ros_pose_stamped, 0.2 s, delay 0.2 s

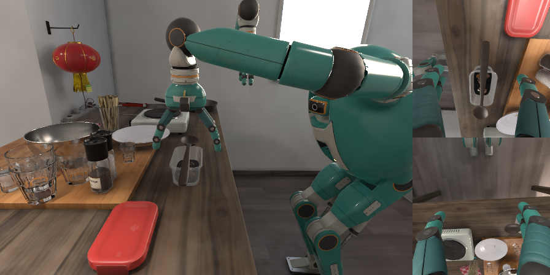R 439 -24 260, 0 0 -100, 0 100 0, 126, tips 0 -75 146, 12 74 147, -12 74 147. L 632 360 143, -1 -7 -100, 100 -1 -1, 126, tips 0 75 145, 12 -74 147, -12 -74 147. Camera 593 879 345, -1 -94 -34, -100 1 1
right_pose: {position: {x: 0.4389, y: -0.0239, z: 0.2596}, orientation: {x: 0.001, y: 1.000, z: 0.000, w: 0.000}}
right_gripper: {position: 0.1261}
right_thumb: {thumb_x: 0.0000, thumb_y: -0.0749, thumb_z: 0.1456}
right_index: {index_x: 0.0115, index_y: 0.0736, index_z: 0.1467}
right_middle: {middle_x: -0.0115, middle_y: 0.0736, middle_z: 0.1467}
left_pose: {position: {x: 0.6317, y: 0.3595, z: 0.1431}, orientation: {x: 0.709, y: 0.704, z: -0.027, w: 0.021}}
left_gripper: {position: 0.1261}
left_thumb: {thumb_x: 0.0000, thumb_y: 0.0751, thumb_z: 0.1454}
left_index: {index_x: 0.0115, index_y: -0.0741, index_z: 0.1465}
left_middle: {middle_x: -0.0115, middle_y: -0.0741, middle_z: 0.1465}

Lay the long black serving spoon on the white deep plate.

right_pose: {position: {x: 0.4385, y: -0.0238, z: 0.2598}, orientation: {x: 0.001, y: 1.000, z: 0.000, w: 0.000}}
left_pose: {position: {x: 0.6399, y: 0.3602, z: 0.1366}, orientation: {x: 0.706, y: 0.707, z: -0.024, w: 0.023}}
